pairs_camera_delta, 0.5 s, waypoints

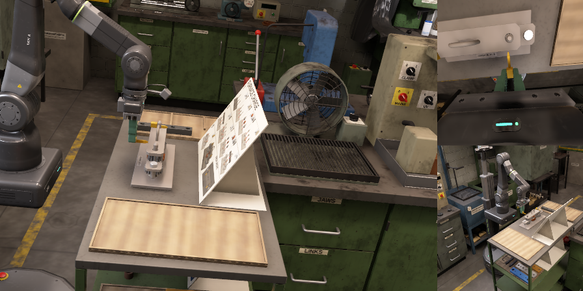R -249 -25 1456, -12 90 41, 3 42 -91, 13. Base. Camera 737, 13 -90 -41

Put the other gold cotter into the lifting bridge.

position x=+3 y=+10 z=-2 rotation rx=-0.5 ry=-0.8 rz=+0.0 grip=-6 | base forward=+0 left=+0 turn_left=+0.0
